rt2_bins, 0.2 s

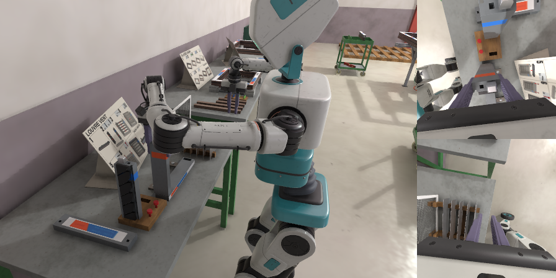R 341 -433 185, 0 0 -100, -100 -1 0, 26. L 490 141 223, -1 0 -100, 100 -1 -1, 66. Base. Camera 47 966 772, 26 -84 -47, -95 -30 2

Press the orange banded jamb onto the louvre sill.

0 128 128 128 128 128 128 204 128 128 127 128 128 128 144 128 128 128
